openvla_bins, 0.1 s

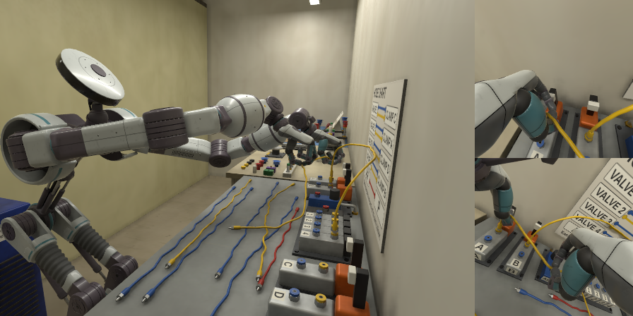R 251 31 1140, 6 98 19, 91 2 -41, 0, tips 24 48 134, 28 67 136, 9 56 79. L 416 30 1271, 11 98 -18, -96 6 -27, 0, tips 23 -49 135, 28 -65 137, 9 -54 93. Base. Camera 433, 1 -97 -22

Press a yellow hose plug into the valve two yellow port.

128 128 128 128 128 128 0 128 128 128 128 128 128 128 128 128 128 128 128 128 128 128 0 128 131 127 129 127 127 128 128 127 128 128 128
